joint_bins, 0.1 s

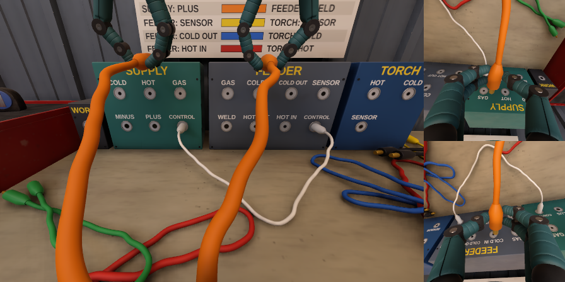R joints 122 54 -91 101 103 -80 -12, 486 -94 234, 22 -3 -98, 13 99 0, 17, tips 0 -15 145, 12 20 146, -12 19 146. L joints 118 57 -87 101 101 -82 -21, 493 114 236, 22 1 -97, -2 100 1, 18, tips 0 20 144, 12 -14 145, -12 -17 145. Torso joints 473. Base. Head 0 23. Camera 201 0 212, 92 0 -39, 0 -100 0

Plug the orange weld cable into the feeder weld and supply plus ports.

120 119 126 117 126 133 120 5 128 128 128 128 128 128 128 128 128 120 126 124 122 126 132 126 7 128 128 128 128 128 128 128 128 128 128 128 128 128 128 128
